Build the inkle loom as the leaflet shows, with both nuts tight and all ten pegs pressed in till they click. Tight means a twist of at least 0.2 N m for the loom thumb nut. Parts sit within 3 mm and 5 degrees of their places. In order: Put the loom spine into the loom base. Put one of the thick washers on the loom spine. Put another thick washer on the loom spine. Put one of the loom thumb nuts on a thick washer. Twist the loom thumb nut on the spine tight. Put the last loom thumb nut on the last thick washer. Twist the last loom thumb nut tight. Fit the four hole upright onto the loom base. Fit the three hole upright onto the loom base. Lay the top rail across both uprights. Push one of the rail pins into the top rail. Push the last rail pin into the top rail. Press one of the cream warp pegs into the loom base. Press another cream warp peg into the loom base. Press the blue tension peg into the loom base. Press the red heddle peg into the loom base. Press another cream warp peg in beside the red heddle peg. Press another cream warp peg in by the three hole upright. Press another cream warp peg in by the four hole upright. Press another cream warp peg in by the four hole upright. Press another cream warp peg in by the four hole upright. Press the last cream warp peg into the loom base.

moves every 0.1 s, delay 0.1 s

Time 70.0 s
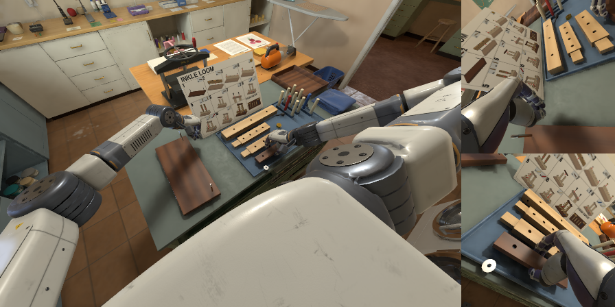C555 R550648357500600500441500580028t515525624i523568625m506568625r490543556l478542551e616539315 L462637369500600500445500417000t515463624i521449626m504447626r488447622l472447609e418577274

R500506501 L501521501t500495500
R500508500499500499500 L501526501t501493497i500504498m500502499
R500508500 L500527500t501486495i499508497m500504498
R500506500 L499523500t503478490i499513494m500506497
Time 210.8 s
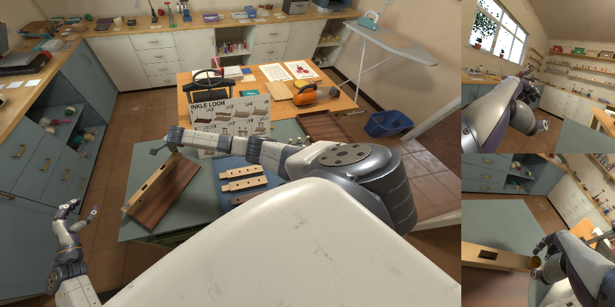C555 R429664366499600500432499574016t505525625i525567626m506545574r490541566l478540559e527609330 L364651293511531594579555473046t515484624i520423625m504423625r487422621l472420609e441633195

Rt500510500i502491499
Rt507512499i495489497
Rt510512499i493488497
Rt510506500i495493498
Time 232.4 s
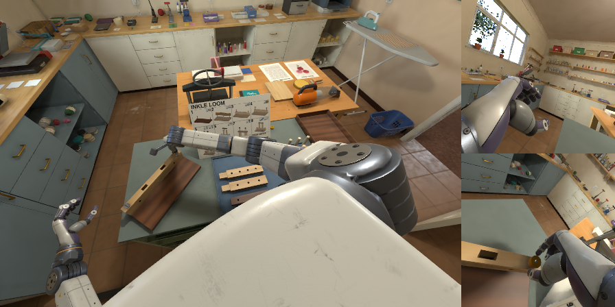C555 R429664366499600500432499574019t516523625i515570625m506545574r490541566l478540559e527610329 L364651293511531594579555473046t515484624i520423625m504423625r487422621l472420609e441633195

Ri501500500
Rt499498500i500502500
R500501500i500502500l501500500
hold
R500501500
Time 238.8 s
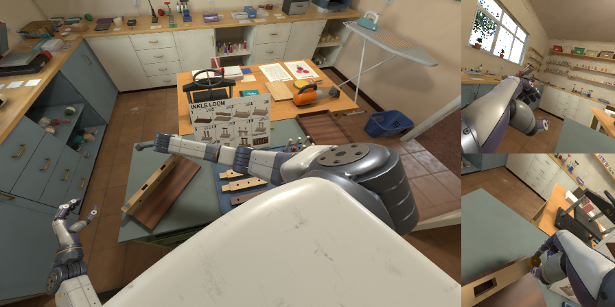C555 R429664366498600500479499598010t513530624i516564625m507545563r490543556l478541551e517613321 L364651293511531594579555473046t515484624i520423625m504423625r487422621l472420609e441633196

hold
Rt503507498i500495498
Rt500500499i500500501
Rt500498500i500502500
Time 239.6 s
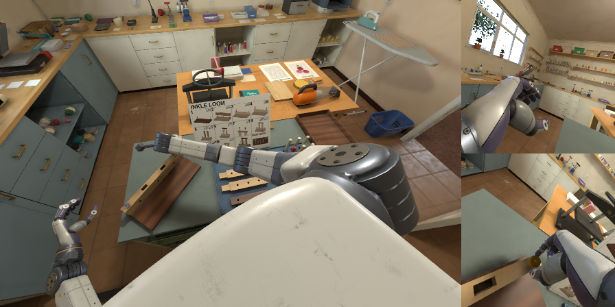C555 R429664366498600500478499598015t513526624i515568625m507545563r490543556l478541551e517613321 L364651293511531594579555473046t515484624i520423625m504423625r487422621l472420609e441633195

Rt501499500m500498507r500497504l501497503
Rm500499509r500498506l501498505
Rt501500500r500499504
Rm500500502r500500503l500500502
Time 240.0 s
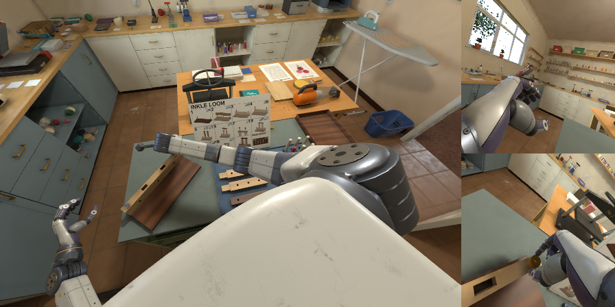C555 R429664366498600500479499598016t514524624i515569625m507543569r490540560l479539554e517613321 L364651293511531594579555473046t515484624i520423625m504423625r487422621l472420609e441633195

Rm499500502r500500502l500500502
Rm499500502r500500502
R500500500500498500500r500500502
R500500500500487500500r500500502l500500502
R500501500500475500500r500500502
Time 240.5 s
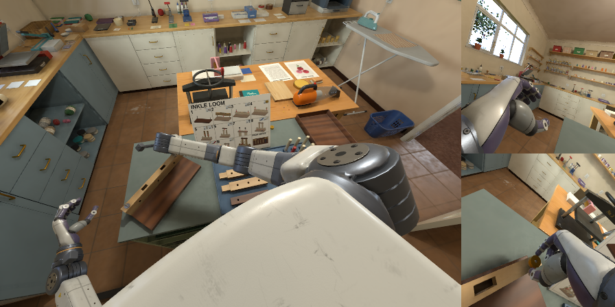C555 R429664366498600500478499597016t514525624i516569625m506543573r490540564l478539558e517613321 L364651293511531594579555473046t515484624i520423625m504423625r487422621l472420609e441633196

R501501501500468500500
R501500500500468500500
R501499501501469500500
R500499500501470500500
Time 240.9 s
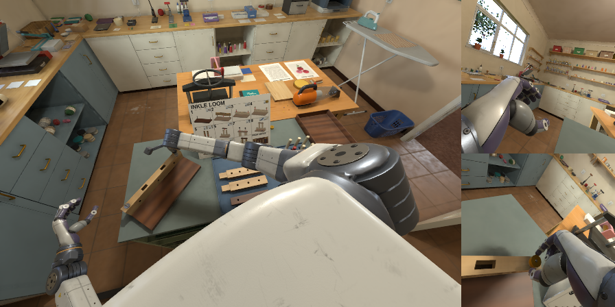C555 R429664366499600500443500582017t514524624i516569625m506543574r490540566l478539559e525612326 L364651293511531594579555473046t515484624i520423625m504423625r487422621l472420609e440633195

R500500500500473500500
R500500500500476500500
R500500501500478500500
R500499501500479501500
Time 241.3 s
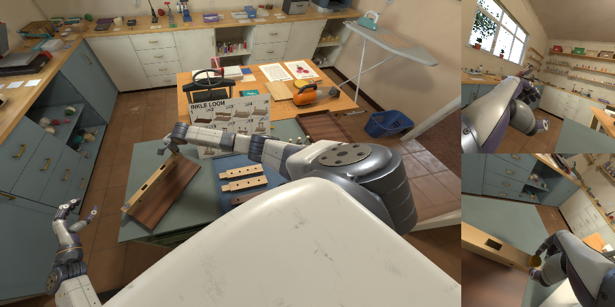C555 R429664366499600500416499555017t514524624i516569625m506543574r490540566l478539559e530608331 L364651293511531594579555473046t515484624i520423625m504423625r487422621l472420609e441633196

R500500500499480500500
R500500500499486500500
hold
hold
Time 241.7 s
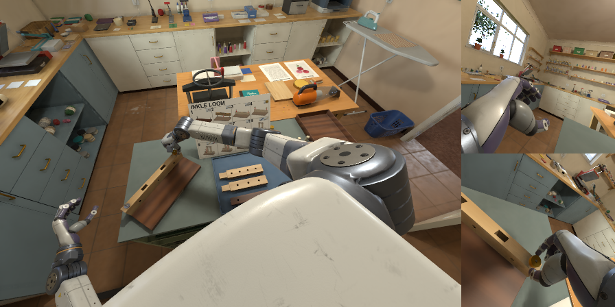C555 R429664366499600500405499531017t514524624i516569625m506543574r490540566l478539559e530604335 L364651293511531594579555473046t515484624i520423625m504423625r487422621l472420609e440633195

hold
hold
R500500500
hold
hold
Rt501505500i500496500
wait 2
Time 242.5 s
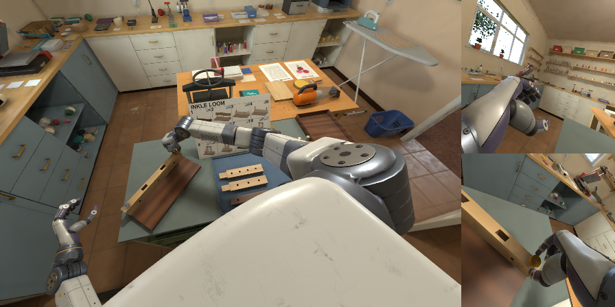C555 R429664366499600499405499530016t515525624i516569625m506543574r490540566l478539559e530604335 L364651293511531594579555473046t515484624i520423625m504423625r487422621l472420609e441633196

Rt500504500i500496500
Rt500502499i500498499
Rt500506498i500493498m500500499r500500498l501500499
Rt501511497i501489497m500500497r500500497l501501497
Rt501512497i501488497
Rm500500497r500500497
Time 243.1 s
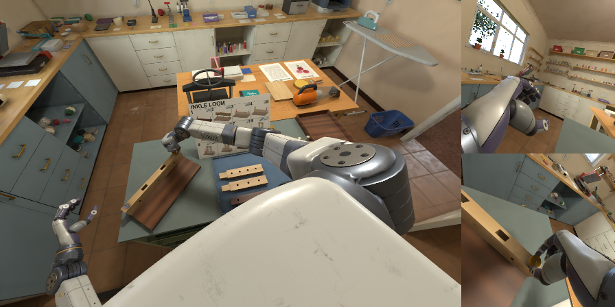C555 R429664366499600499405499530010t515529624i515565625m506543572r490540564l479539557e530604335 L364651293511531594579555473046t515484624i520423625m504423625r487422621l472420609e441633195

Rt501512497m500500497r500500497l501500498
Rm500500497l500500498
Rm500500497r500500497l500500498
Rm500500497l500500498
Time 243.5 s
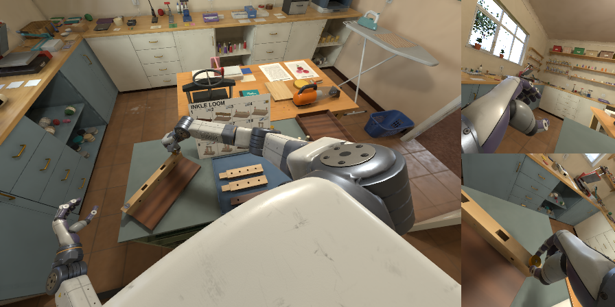C555 R429664366499600499405499530009t515530624i515565625m506543568r490540561l479540555e530604335 L364651293511531594579555473046t515484624i520423625m504423625r487422621l472420609e441633195

Rm500500497r500501497l500501498
hold
Rm500501497r500501498l500501498
hold
hold
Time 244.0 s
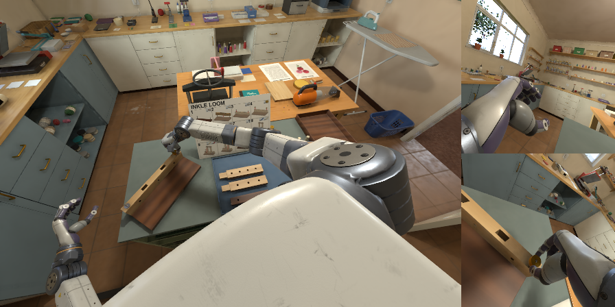C555 R429664366499600499405499530009t515530624i515565625m506544565r490541558l478541552e530604335 L364651293511531594579555473046t515484624i520423625m504423625r487422621l472420609e441633195

Rm500501499r500501499l500501499
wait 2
R500500500500502500500r499501499
R500500500500506500500
R500500500500510500500
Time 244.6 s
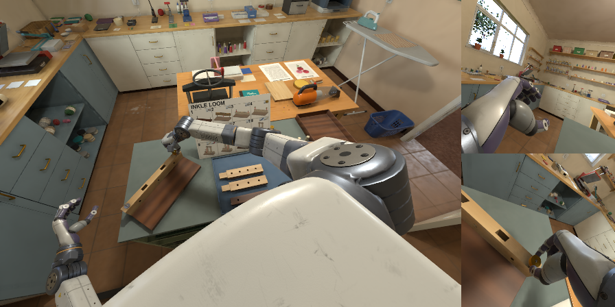C555 R429664366499600499405499531010t515530624i515565625m506545563r490542556l478542551e530605335 L364651293511531594579555473046t515484624i520423625m504423625r487422621l472420609e441633195

R500500500500511500500
R500500500500512500500
R500500500500512500500
R500500500500512500500
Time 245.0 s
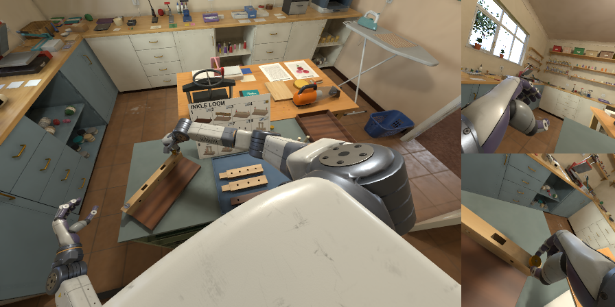C555 R429664366499600499410499544010t513530624i515565625m506545562r490543556l478542551e531606333 L364651293511531594579555473046t515484624i520423625m504423625r487422621l472420609e441633196

R500500501500512500500t505512497
R500500500500512500500
R500500500500510500500
R500500500500499500500
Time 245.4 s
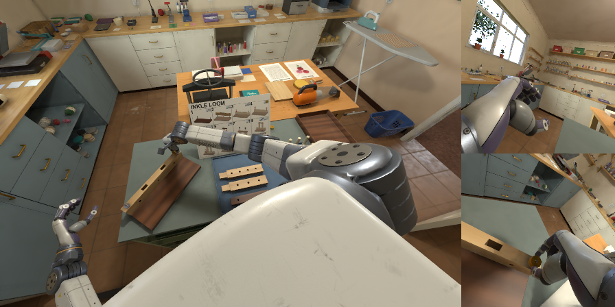C555 R429664366499600499419499558010t512530624i516565625m506545562r490543556l478542551e530609331 L364651293511531594579555473046t515484624i520423625m504423625r487422621l472420609e441633196

Rt508512497
hold
hold
hold
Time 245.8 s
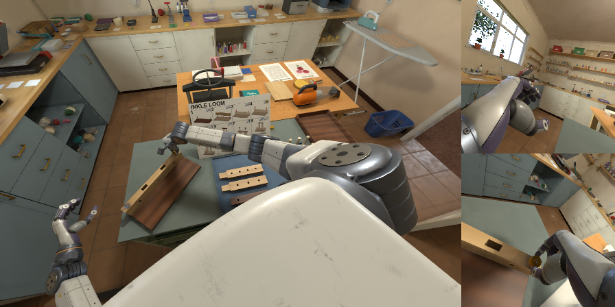C555 R429664366499600499418499557010t512530624i516565625m506545562r490543556l478542551e530609331 L364651293511531594579555473046t515484624i520423625m504423625r487422621l472420609e441633196

Rt507510498i501492498
Rt502504499i500497499
Rt500499500i500501500
Rt500497500i500503500
Rt500497500i500503500
hold
Rt501498500m500499502r500499501l500499501
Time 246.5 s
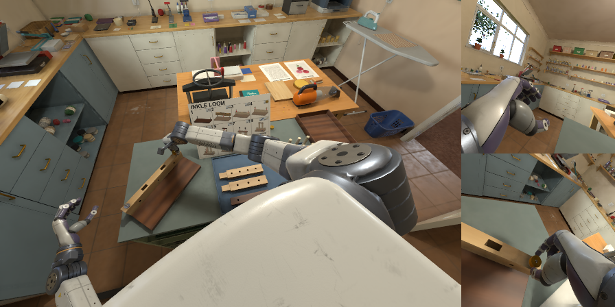C555 R429664366499600499418499558015t512526624i516568625m506545562r490543556l478542551e530609331 L364651293511531594579555473046t515484624i520423625m504423625r487422621l472420609e441633196

Rt502498500m500499506r501497503l500500503
Rr500498506l500499504
Rt502499500m500500506r500499504l501498506
Rm500500502r500500503
Ri499500500m500500502r500500502l501499502
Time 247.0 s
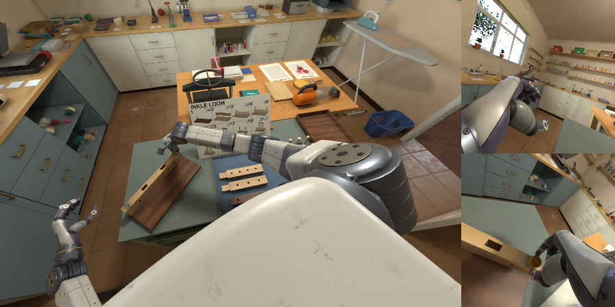C555 R429664366499600499418499558017t514525624i516569625m506544568r490540561l478541555e530609331 L364651293511531594579555473046t515484624i520423625m504423625r487422621l472420609e441633196

Rm500500502r500500502l500500502
Rt501499501i500502501m500499504r500500502
Rt500492502i500510502m500500509r500500502
Rt500480502i503522502m499508532r500500502
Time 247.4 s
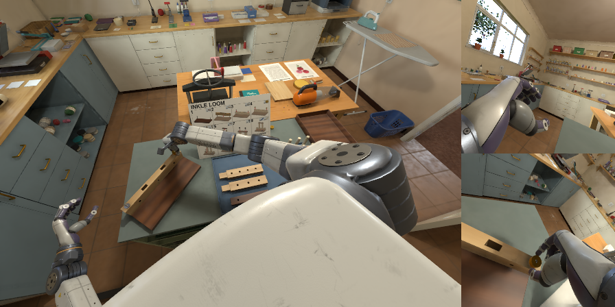C555 R429664366499600499418499558017t515524624i515570625m506543571r490540563l478540558e530609331 L364651293511531594579555473046t515484624i520423625m504423625r487422621l472420609e441633196

Rt500471500i506529500m498535549r500500502
Rt501473498i506523498m500554543l501499501
Rt501481496i503514497m501550522r500500501
Ri503507498m501535506
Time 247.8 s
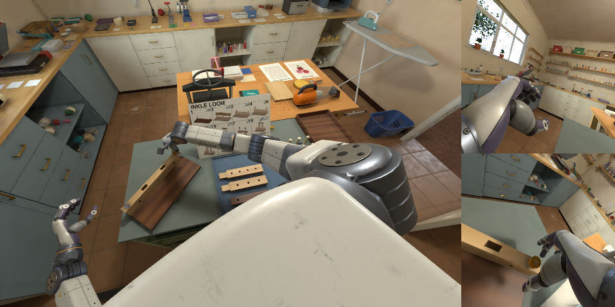C555 R429664366498600499418499558082t515494625i521601626m505581624r490540566l478539559e529609331 L364651293511531594579555473046t515484624i520423625m504423625r487422621l472420609e440633196

Rt500496499m501517500
hold
Ri501501500m500503500
hold
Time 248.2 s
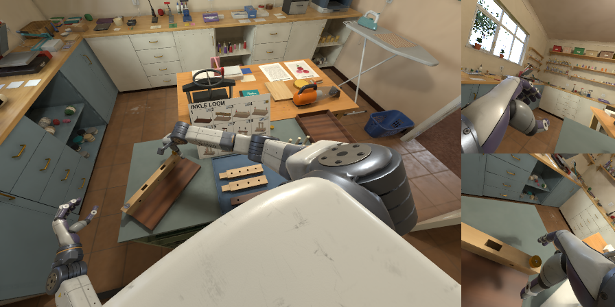C555 R429664366499600499418499558096t515488623i523605624m506606625r490540566l479539560e530609331 L364651293511531594579555473046t515484624i520423625m504423625r487422621l472420609e441633195

Rt500511501i500486501m500489500
Rt500512501i500488501m500488500
Rt500515501i500488500m500489500
Rt500513500i500490500m500488500
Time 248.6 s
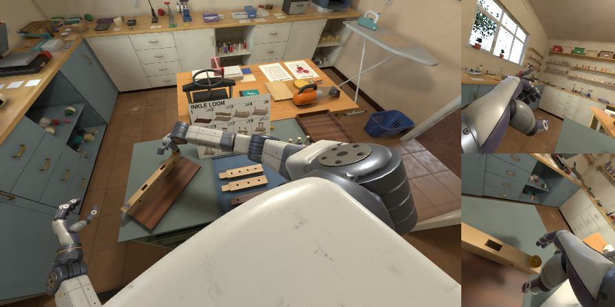C555 R429664366499600499418499558082t515498624i523594626m506596625r490540566l479539560e530609331 L364651293511531594579555473046t515484624i520423625m504423625r487422621l472420609e441633195

Rt500513500i500488500m500488500
Rt500513500i500488500m500488500
Rt500512500i500489500m500488500
Rt500505500i500494500
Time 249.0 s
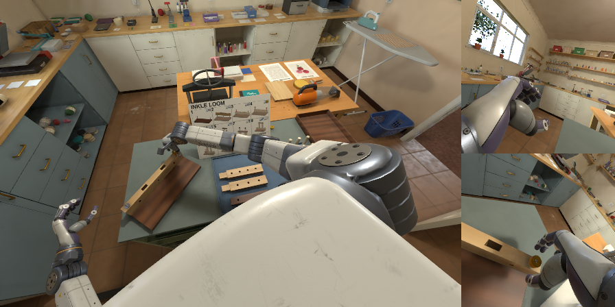C555 R429664366499600499418499558053t515513624i523580625m506583626r490540566l479539560e530609331 L364651293511531594579555473046t515484624i520423625m504423625r487422621l472420609e441633196

Rt500505499m500496499r500500499l500500499
Rt500501500i500496500m500496500r500501500l500501500
Rt500503500m500496500r500500501
Rt500502500i500498500m500498500r500500501
Rt501515498i500493499m500493498r500500498l500500498
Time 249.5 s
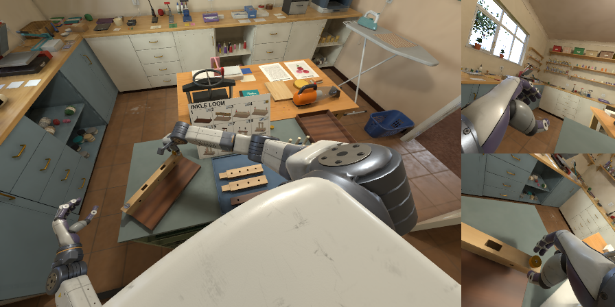C555 R429664366499600499418499558040t515519624i523573626m506574625r490540566l479539560e530609331 L364651293511531594579555473046t515484624i520423625m504423625r487422621l472420609e441633196

Rt500502500i500498500m500498500r500500499l500499500
R500498500t500508499i500495499m500495499r500500498l500500498
R501493499500500499500t499494501i500503500m500503501r500500501l500500501
R501491499501500498500
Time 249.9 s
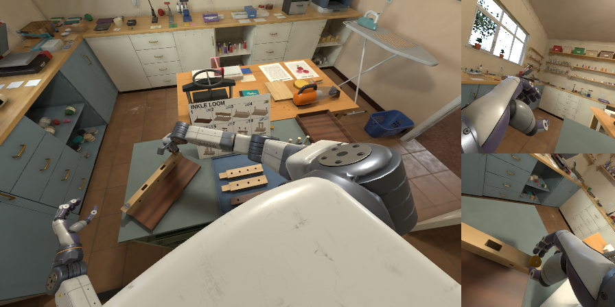C555 R429664366499600499418499558028t516526624i523569625m506570625r490540565l478539559e530609331 L364651293511531594579555473046t515484624i520423625m504423625r487422621l472420609e441633195

hold
hold
R500502500
R500503500
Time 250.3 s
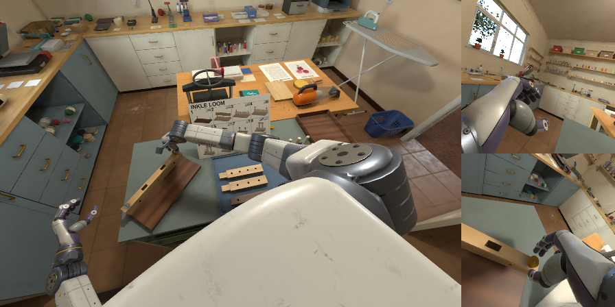C555 R429661366500600500418500558035t515522624i523572625m506572625r490540566l478539560e530608332 L364651293511531594579555473046t515484624i520423625m504423625r487422621l472420609e441633196

R500505499
R500505499
R500504500
R500502501
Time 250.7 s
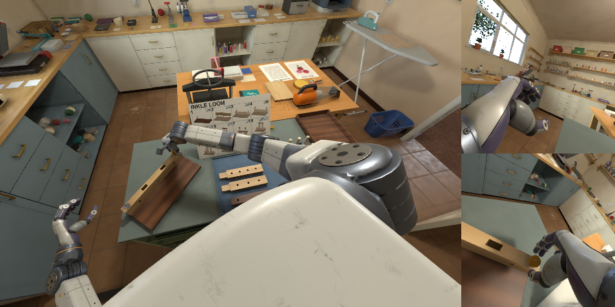C555 R429663365500600500418500558035t515522624i523572625m506573625r490540566l478539560e529609331 L364651293511531594579555473046t515484624i520423625m504423625r487422621l472420609e441633195

hold
hold
Rt500505500i500496500m500495500
Rt500506500
Rm500495500
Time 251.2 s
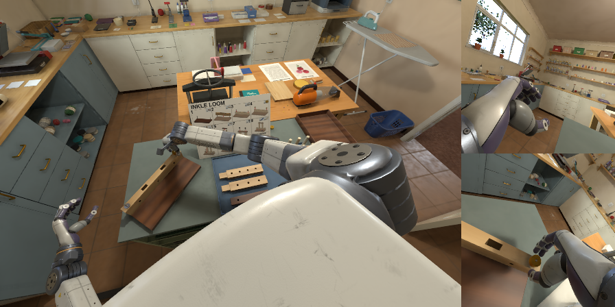C555 R429664366500600500418500558034t515522624i523571625m506572625r490540566l478539560e529609331 L364651293511531594579555473046t515484624i520423625m504423625r487422621l472420609e441633195

Rt500505500i500496500m500495500
Rt500504500i500496500m500495500
Rt500504500m500495500
Rt500501500i500501500m501500500
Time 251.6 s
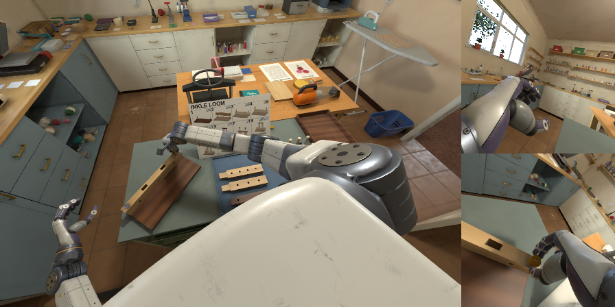C555 R429663366500600500418500558022t515529624i523566625m506565626r490540566l478539560e529609331 L364651293511531594579555473046t515484624i520423625m504423625r487422621l472420609e441633195

Rt501510497i500496499m500495498r500500499l501500499
Rt502521492i499490497m500490495r500500497l501500497
Rt503530488i498485495m499485493
Rt503528488r500500497
Ri498485495m499485494r500500497l501500498
Rl501500498
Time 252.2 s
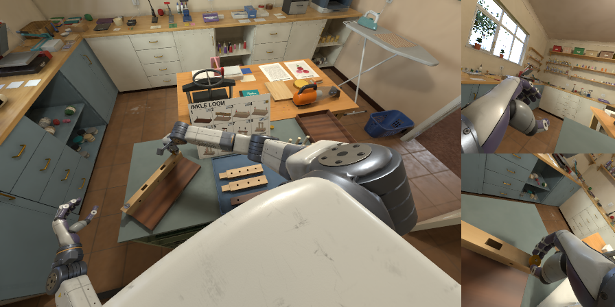C555 R429664366500600500418500558017t515532624i524565625m506564625r490540563l479539557e529609331 L364651293511531594579555473046t515484624i520423625m504423625r487422621l472420609e440633195

Rr500500497l500500498
Rr500500497l500500498
hold
Rt504528489r500501498l500501498
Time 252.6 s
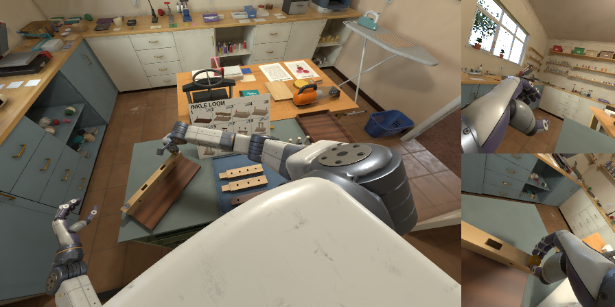C555 R429664366500600500418500558017t515532624i524565625m506564625r490540559l479540554e529609331 L364651293511531594579555473046t515484624i520423625m504423625r487422621l472420609e441633195

hold
hold
R499500499r499501499l500501499
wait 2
R499500499500502500500r500501499l500501499
R499500499500506500500
R499500499500510500500
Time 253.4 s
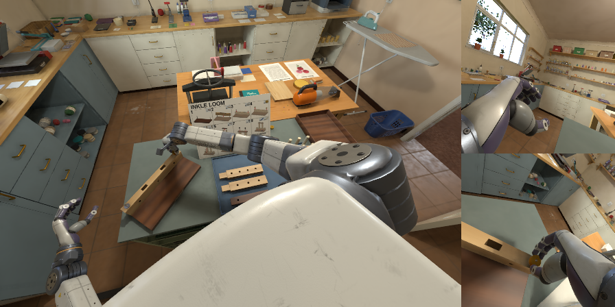C555 R429664366500600500419500559017t514532624i524564625m506563625r490542557l478542551e529609331 L364651293511531594579555473046t515484624i520423625m504423625r487422621l472420609e440633195

R499500499500512500500
R500500499500513500500t507528488r500501499
R500500500500513500500
R500500500500513500500
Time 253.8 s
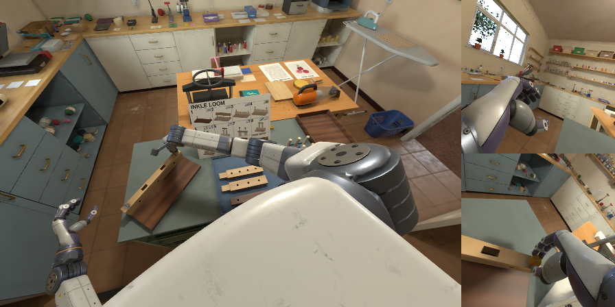C555 R429664365500600500430500572017t512532624i524564625m506564625r490543556l478542551e528611328 L364651293511531594579555473046t515484624i520423625m504423625r487422621l472420609e441633195

R500500500500513500500
R500500500500512500500t511529488m499484493
R500500500500509500500
R501500501500506500500
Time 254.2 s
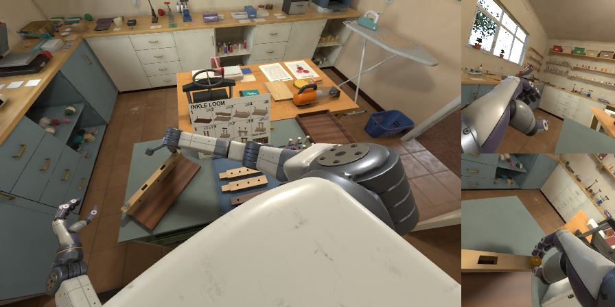C555 R429664365500600500442500582016t510532623i524563624m507564625r490543556l478542551e525612326 L364651293511531594579555473046t515484624i520423625m504423625r487422621l472420609e441633195

R501500501500505499500t514529488
R500500501500505499500
R500500500500505500500
R500500500500505500500
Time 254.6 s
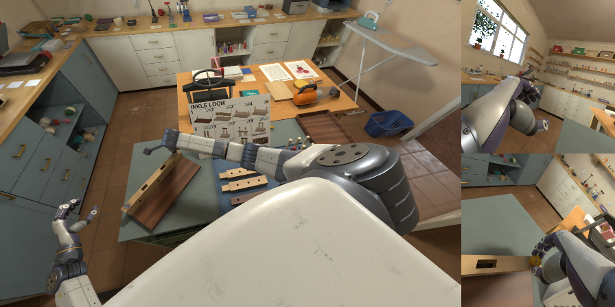C555 R429664366500600500448500585017t511532624i524563624m507564625r490543556l478542551e524613325 L364651293511531594579555473046t515484624i520423625m504423625r487422621l472420609e441633196

R500500500500505500500t514529488
R500500500500505500500
R500500500500505500500t515529487
R500500500500505500500
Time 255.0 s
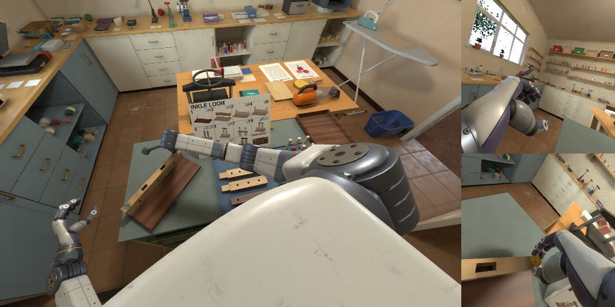C555 R429664366500600500453500588017t511532624i525563625m507564625r490543556l478542551e522613324 L364651293511531594579555473046t515484624i520423625m504423625r487422621l472420609e441633196

R500500500500505500500
R500500500500499500500
Rt515529487i497486495m499484492
hold
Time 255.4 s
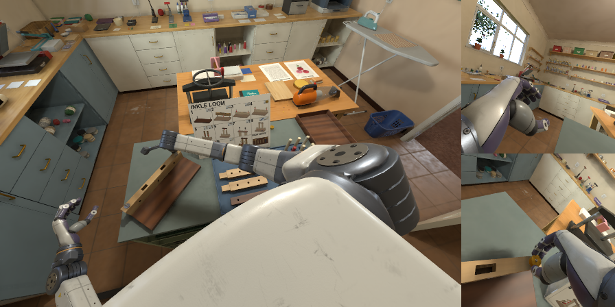C555 R429664366500600500455500589017t512532623i525563625m506564625r490543556l478542551e522613323 L364651293511531594579555473046t515484624i520423625m504423625r487422621l472420609e441633196

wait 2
Rt510518494i498491497m499490496
Rt502503500i500499500m500498500
Rt500498500i500502500m500502500
Rt500497500i500504500m500504500
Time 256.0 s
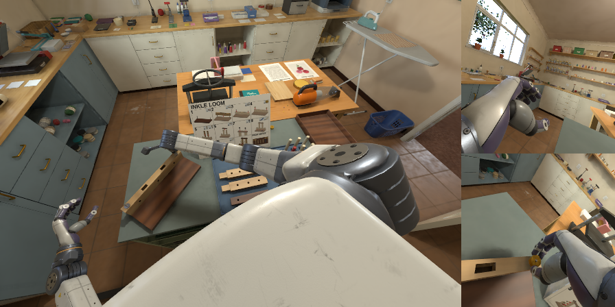C555 R429664366500600500453500588018t512531624i525563625m506564625r490543556l478542551e522613323 L364651293511531594579555473046t515484624i520423625m504423625r487422621l472420609e441633195

Rt501491500i500508500m500508500r500499501l500499501
Rt503488500i499511500m500510500r500499502l500500503
Rt503491500i499507500m500506500r500499505l500499504
Rt502496500r500499504l501498506
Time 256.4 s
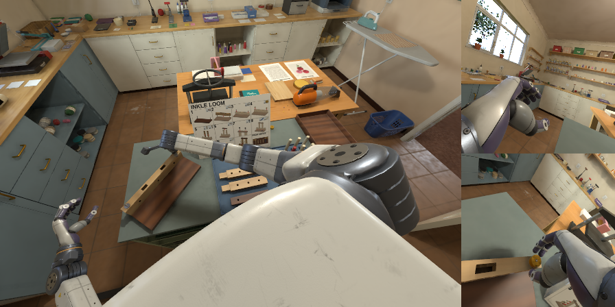C555 R429664366500600500454500589038t514521624i525573625m507574625r490542557l478542553e522613323 L364651293511531594579555473046t515484624i520423625m504423625r487422621l472420609e441633196

Rr500499507
Rl500499502
Ri500500501r500499505l500500502
Rr500500502e498505493
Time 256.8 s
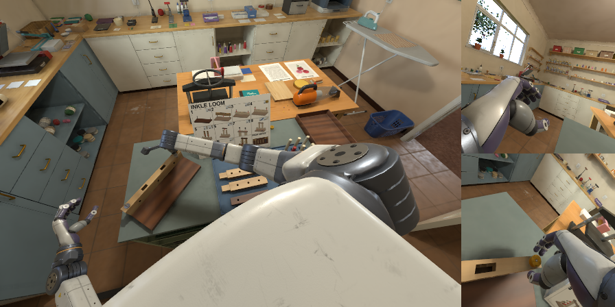C555 R429664366500600500454500589041t515519624i524575625m507574625r490541564l478540558e522613323 L364651293511531594579555473046t515484624i520423625m504423625r487422621l472420609e441633195

Rt500501500e496508488
Re496509486
R500497501l501499501
R500494501
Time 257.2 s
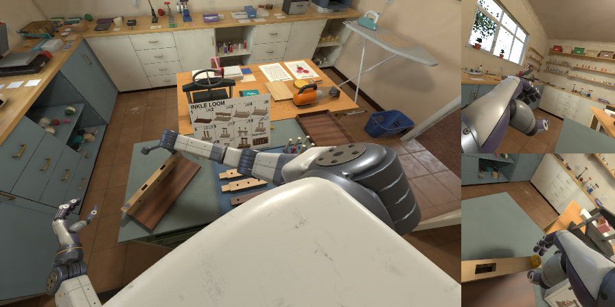C555 R429664365500600500454500589040t515519624i524575626m507574625r490540566l478540559e521616320 L364651293511531594579555473046t515484624i520423625m504423625r487422621l472420609e441633196

R500488502
R502485501
R507483501
R516484502
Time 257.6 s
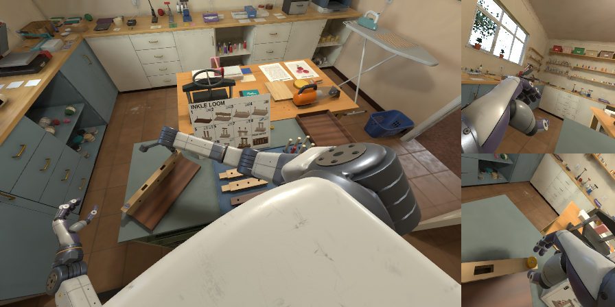C555 R430659366500600500454500589040t515519624i524575626m507574625r490540566l479539560e521616320 L364651293511531594579555473046t515484624i520423625m504423625r487422621l472420609e441633195

R534494505e529510498
R551501507500501500500
R558493503500502500500
R554474498500503500500
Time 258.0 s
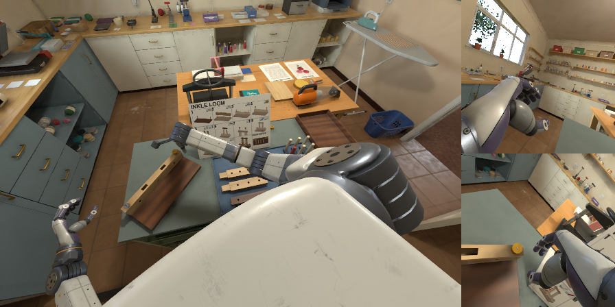C555 R445656368500600500455500589040t515519624i524575626m507574625r490540566l479539560e532618320 L364651293511531594579555473046t515484624i520423625m504423625r487422621l472420609e441633195

R545458491
R539450487499502500500
R541454488499502499500
R549463493499503499500
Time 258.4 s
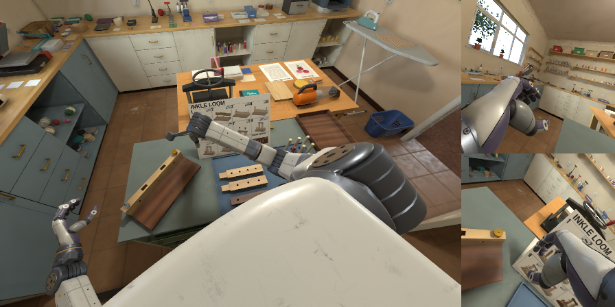C555 R463639364499600501457499590040t515519624i524575626m507574625r490540566l479539560e549619321 L364651293511531594579555473046t515484624i520423625m504423625r487422621l472420609e440633195

R558477499499503499500e550488501
R564487504
R565497508499502500500
R563504510
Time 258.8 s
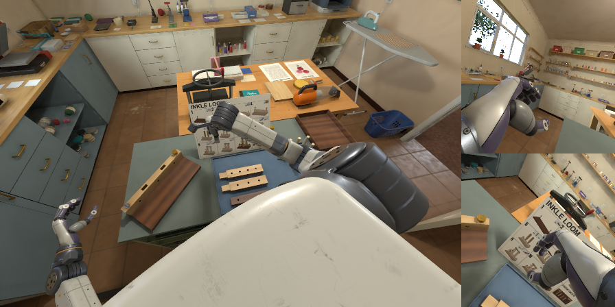C555 R486631364500600500460500592040t515519624i524575626m507574625r490540566l479539560e568614321 L364651293511531594579555473046t515484624i520423625m504423625r487422621l472420609e440633195

R562509513500502499500
R563512515
R562514516500501500500
R561515518500502500500
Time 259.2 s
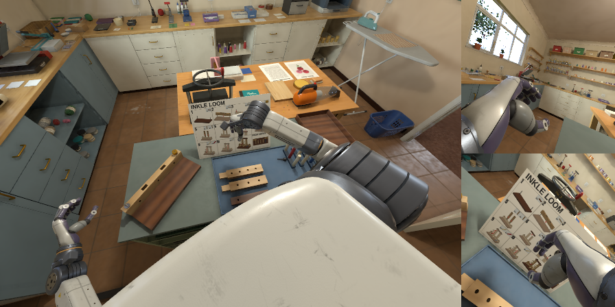C555 R511635370500600500462500593040t515519624i524575626m507574625r490540566l479539560e592605314 L364651293511531594579555473046t515484624i520423625m504423625r487422621l472420609e441633195

R561517520
R560518521500502500500
R561519521
R560518520500502500500
